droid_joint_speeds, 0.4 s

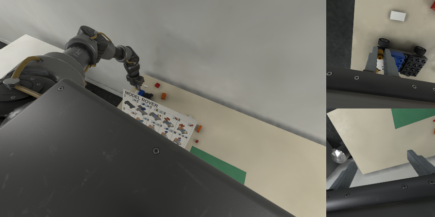R joints -4 135 2 124 -58 34 136, 357 -478 549, 0 0 -100, 0 100 0, 110. L joints 67 43 -119 57 -42 8 -62, 503 501 58, 0 0 -100, 12 -99 0, 14. Torso joints 884. Base. Head 32 62. Camera 105 34 831, 40 25 -88, 53 -85 0

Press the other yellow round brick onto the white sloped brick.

[0.00, 0.00, 0.00, 0.00, 0.00, 0.00, 0.00, 0.00, -0.02, 0.00, 0.00, -0.02, 0.02, 0.01, -0.01, 1.00, 0.000, 0.000, 0.000, 0.000, 0.00, 0.00]
